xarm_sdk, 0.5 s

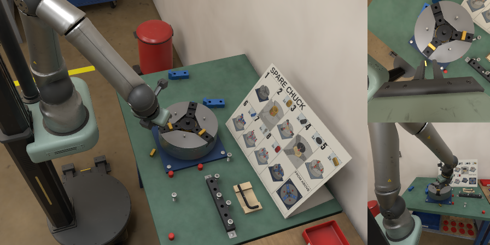R 332 -208 172, 26 26 -93, 71 -71 1, 19. Base. Camera 155 -968 1140, 21 59 -78, 95 -31 1
arm.set_servo_cartesian([331.9, -208.5, 172.0, 179.6, -21.6, 45.2])
arm.set_gripper_position(145)
base.move(0.0, 0.0, 0.0)

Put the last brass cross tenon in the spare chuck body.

arm.set_servo_cartesian([304.8, -203.8, 82.9, 179.8, -25.6, 48.2])
base.move(-0.1, -0.1, 0.0)
